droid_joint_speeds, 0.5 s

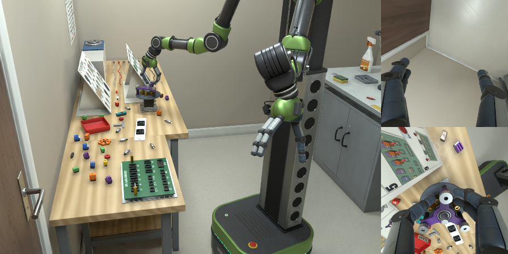R joints 54 14 74 12 -53 159, 399 -635 949, -5 4 -100, -79 61 6, 34, tips 0 -26 145, 12 25 146, -12 25 146. L joints 41 37 76 -30 -114 -46, 531 685 1182, 33 34 -88, -94 6 -33, 126, tips 0 75 145, 12 -74 147, -12 -74 147. Torso joints 840. Base. Camera 1102 1327 1654, -40 -81 -43, -90 44 1

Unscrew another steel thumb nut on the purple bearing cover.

[0.00, 0.00, -0.01, 0.00, 0.00, 0.01, 0.80, 0.000, 0.011, 0.001, 0.000, -0.008, 0.000, 0.000, -0.008, 0.000, 0.00, 0.00, 0.00, 0.00, 0.00, 0.00, 0.00, 0.000, 0.000, 0.000, 0.000, 0.000, 0.000, 0.000, 0.000, 0.000, 0.000, 0.000, 0.000, 0.000]
